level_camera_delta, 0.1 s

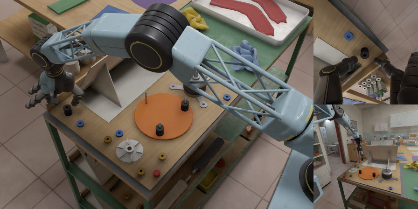R -341 1025 875, -3 99 12, -100 -3 1, 46, tips 0 -35 175, 30 123 158, 0 33 178, -30 125 157. Camera 1102, 0 77 64, 100 0 0

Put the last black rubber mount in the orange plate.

R502520500500500500501t500500500i500502498m500500500r500499500
